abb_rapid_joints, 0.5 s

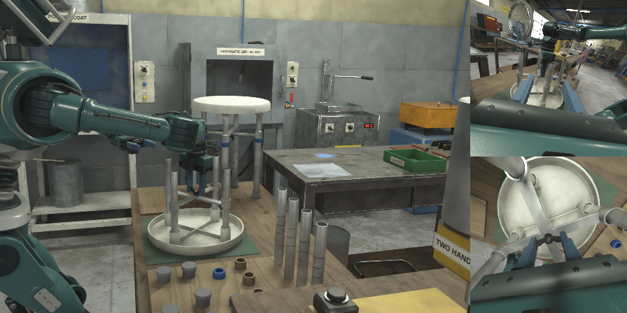R joints 77 31 -90 85 -100 83 40, 505 -139 154, -1 0 -100, 26 -97 0, 45. L joints 69 60 -102 91 12 54 -127, 458 143 250, 12 -99 0, -99 -12 0, 56. Torso joints 399. Base. Camera -176 -1268 607, 58 78 -25, 81 -59 2
T_ROB_R: MoveAbsJ [77.1,30.7,-89.8,85.0,-100.3,83.1,40.0], vmax, fine, tool0;
T_ROB_R: g_MoveTo 44.7;
T_ROB_L: MoveAbsJ [69.3,59.6,-101.7,91.2,11.7,53.6,-127.3], vmax, fine, tool0;
T_ROB_L: g_MoveTo 55.6;
Set_torso [399.5];
Set_base [0.0,0.0,0.0];

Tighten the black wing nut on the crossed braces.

T_ROB_R: MoveAbsJ [75.0,30.6,-87.2,85.0,-102.5,84.4,100.1], vmax, fine, tool0;
T_ROB_R: g_MoveTo 34.8;
T_ROB_L: MoveAbsJ [69.0,59.4,-101.7,90.9,11.8,53.7,-127.5], vmax, fine, tool0;
Set_torso [401.3];
